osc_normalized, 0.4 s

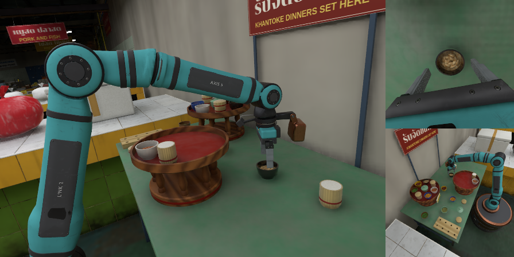R 782 -117 76, 0 0 -100, 57 82 -1, 98. Base. Camera 233 -664 465, 42 85 -31, 87 -48 -13

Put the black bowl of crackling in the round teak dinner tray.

[0.006, -0.003, -0.028, 0.000, 0.000, 0.000, -0.78, 0.000, 0.000, 0.000]
